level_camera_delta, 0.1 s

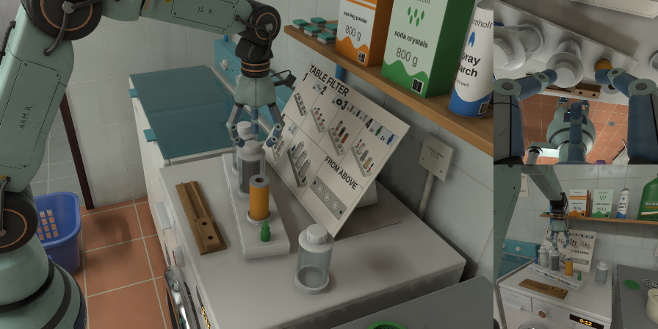R 17 457 830, 0 100 0, 1 0 -100, 56, tips 0 -36 146, 31 18 146, -31 18 146. Base. Camera 659, 0 54 84, 100 0 0

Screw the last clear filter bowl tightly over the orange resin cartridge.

R509495481500456500500t500500500i500500500m499501500 B500500500
